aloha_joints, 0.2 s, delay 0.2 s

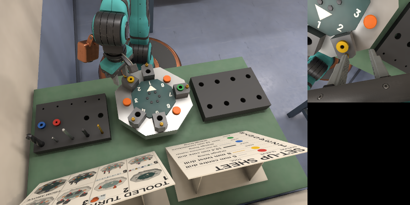R joints 8 -18 116 0 81 118, 470 -57 160, 0 0 -100, 81 -59 0, 41. Camera 905 34 777, -47 4 -88, 3 100 3
[0.140, -0.309, 2.027, 0.002, 1.420, 2.062, 0.37]

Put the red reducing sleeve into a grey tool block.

[0.349, -0.171, 1.959, -0.003, 1.351, 2.001, 0.37]
